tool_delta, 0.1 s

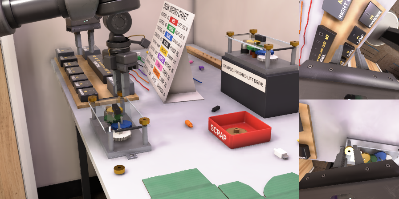R -94 381 1111, 1 100 0, 66 0 -75, 24. L -239 319 1390, 0 100 0, -81 0 -59, 35. Base. Camera 1272, -1 35 94, 100 3 0

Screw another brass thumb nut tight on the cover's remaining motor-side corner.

R499499500500500500514 L500500500 B500500500
